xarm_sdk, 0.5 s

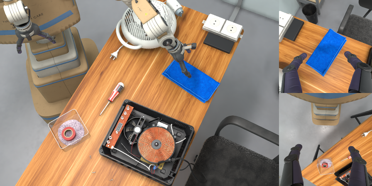R 284 5 261, 0 0 -100, 0 100 0, 126, tips 0 -74 146, 0 74 147. L 514 610 151, 16 44 -88, 94 -34 0, 105, tips 0 61 146, 0 -61 147. Camera 1157 239 1488, -39 8 -92, 30 95 -4
right.set_servo_cartesian([284.2, 5.0, 261.4, -179.8, -0.1, 180.0])
right.set_gripper_position(850)
right.move_thumb(0.0, -74.4, 146.1)
right.move_index(0.0, 73.6, 146.7)
left.set_servo_cartesian([513.9, 610.0, 151.2, 179.8, -28.0, 70.2])
left.set_gripper_position(711)
left.move_thumb(0.0, 61.3, 145.9)
left.move_index(0.0, -60.7, 146.6)

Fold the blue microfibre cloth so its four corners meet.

right.set_servo_cartesian([284.1, 4.9, 261.4, -179.8, -0.1, 180.0])
left.set_servo_cartesian([496.9, 599.6, 133.2, 177.0, -22.8, 81.7])
left.set_gripper_position(577)
left.move_thumb(0.0, 48.8, 145.7)
left.move_index(0.0, -49.0, 146.4)
